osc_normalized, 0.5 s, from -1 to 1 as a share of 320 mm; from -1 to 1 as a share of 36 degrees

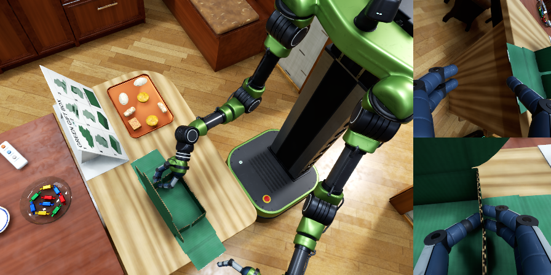R 704 -80 44, 80 4 -60, 5 -100 0, 0, tips 0 -7 142, 12 8 144, -12 8 144. L 660 349 4, 59 -55 -59, -16 -80 58, 71, tips 0 45 145, 12 -43 146, -12 -44 147. Base. Camera 846 356 1319, -29 -36 -88, -85 53 7

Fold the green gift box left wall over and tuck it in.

[0.002, 0.002, 0.005, -0.001, -0.038, -0.002, 1.00, 0.000, 0.000, 0.000, 0.000, 0.000, 0.000, 0.000, 0.000, 0.000, 0.002, -0.106, 0.071, 0.000, 0.000, 0.000, 0.21, 0.000, -0.038, -0.001, 0.000, 0.032, 0.000, 0.000, 0.030, 0.000, 0.000, 0.000, 0.000]
